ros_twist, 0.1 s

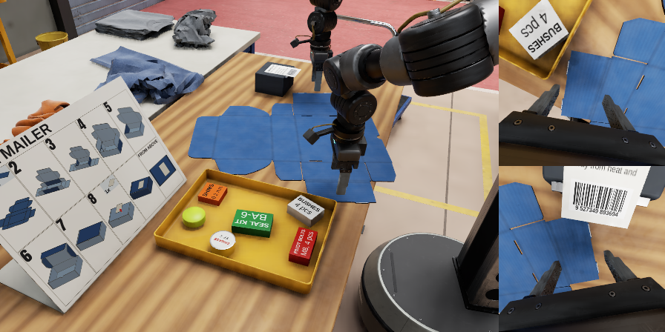R 553 -261 54, -1 6 -100, 17 -98 -6, 80. L 464 266 54, 1 -6 -100, 17 -98 6, 80. Base. Camera 526 1026 635, 16 -78 -60, -98 -20 0

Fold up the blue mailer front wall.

right_twist: {linear: {x: -0.038, y: 0.032, z: -0.109}, angular: {x: 0.00, y: 0.00, z: 0.00}}
right_gripper: {position: 0.080}
left_twist: {linear: {x: -0.073, y: 0.004, z: -0.100}, angular: {x: 0.00, y: 0.01, z: 0.08}}
left_gripper: {position: 0.080}
cmd_vel: {linear: {x: 0.000, y: 0.000}, angular: {z: 0.00}}
